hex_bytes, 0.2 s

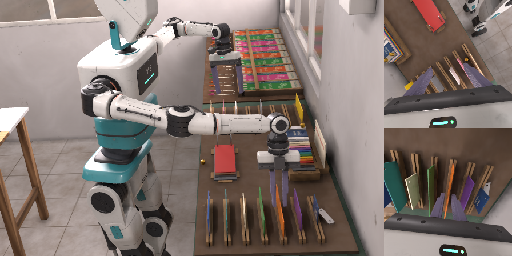R 213 954 1290, -1 96 -26, 100 0 -5, 22. L 103 848 1971, 10 98 -17, -87 16 46, 100. Base. Camera 1039, -3 46 89, 100 7 0

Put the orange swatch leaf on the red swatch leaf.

805805803800800800FF7800800800800800800371800800800
